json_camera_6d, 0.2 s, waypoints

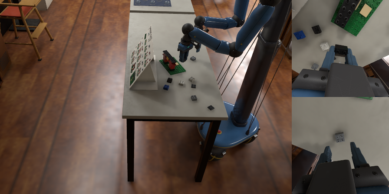R 367 -364 2053, -3 74 67, -66 -52 54, 52. L 255 -260 1863, -4 74 67, 73 -44 52, 31. Base. Camera 1203, 4 -74 -67
{"right": {"position": [0.367, -0.364, 2.053], "rotation": [-0.747, 0.430, -0.508, -0.664, -0.521, 0.536], "gripper": 0.052}, "left": {"position": [0.255, -0.260, 1.863], "rotation": [-0.679, -0.512, 0.527, 0.734, -0.438, 0.520], "gripper": 0.031}, "base": [0.000, 0.000, 0.000]}

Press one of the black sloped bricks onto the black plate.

{"right": {"position": [0.367, -0.364, 2.053], "rotation": [-0.747, 0.429, -0.508, -0.664, -0.520, 0.537], "gripper": 0.052}, "left": {"position": [0.228, -0.292, 1.887], "rotation": [-0.619, -0.544, 0.566, 0.785, -0.396, 0.477], "gripper": 0.000}, "base": [0.000, 0.000, 0.000]}
